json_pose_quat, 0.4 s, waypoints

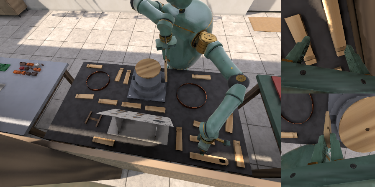R 335 168 336, -2 13 -99, 89 -44 -8, 11. L 427 693 96, -5 27 -96, 94 32 4, 73. Base. Camera 774 647 943, -23 -47 -85, -85 53 -6
{"right": {"position": [0.335, 0.168, 0.336], "rotation": [0.061, -0.848, -0.526, -0.023], "gripper": 0.011}, "left": {"position": [0.427, 0.693, 0.096], "rotation": [0.101, -0.573, -0.808, -0.097], "gripper": 0.073}, "base": [0.000, 0.000, 0.000]}

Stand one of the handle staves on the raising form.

{"right": {"position": [0.343, 0.156, 0.316], "rotation": [0.046, -0.910, -0.412, 0.022], "gripper": 0.000}, "left": {"position": [0.437, 0.736, 0.055], "rotation": [0.214, -0.531, -0.808, -0.139]}}
